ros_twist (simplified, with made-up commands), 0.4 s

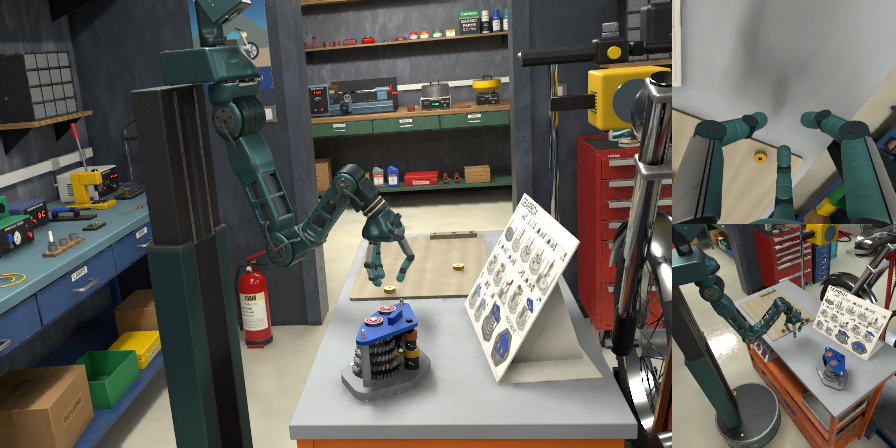R 454 -56 97, 0 -1 -100, -99 -17 0, 46, tips 0 -31 152, 27 16 153, -27 16 152. Base. Camera 972 -1595 633, -37 90 -24, 93 36 -9

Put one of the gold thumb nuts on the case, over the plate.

twist: {linear: {x: -0.060, y: 0.205, z: -0.065}, angular: {x: 0.01, y: 0.00, z: 0.45}}
gripper: {position: 0.046}
thumb: {thumb_x: 0.000, thumb_y: 0.000, thumb_z: 0.000}
index: {index_x: 0.000, index_y: 0.000, index_z: 0.000}
middle: {middle_x: 0.000, middle_y: 0.000, middle_z: 0.000}
cmd_vel: {linear: {x: 0.000, y: 0.000}, angular: {z: 0.000}}
